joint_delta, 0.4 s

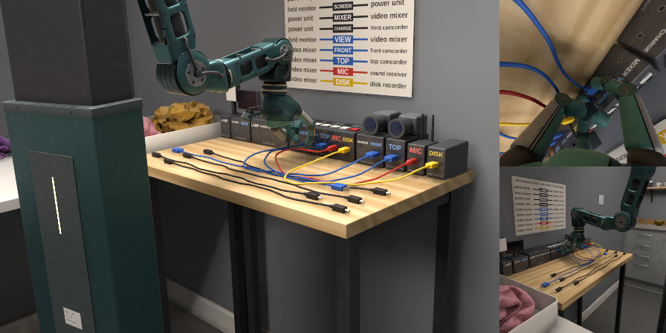R joints 14 7 96 0 -108 -1, 479 -98 43, 56 -13 -82, 80 -19 57, 33, tips 0 29 106, 20 11 153, -19 11 152. Torso joints 773. Base. Camera -724 -786 355, 79 55 -26, 56 -83 -5

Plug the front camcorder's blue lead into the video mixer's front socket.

R495492497498513505501t500500500i501500500m500501499 B500500500
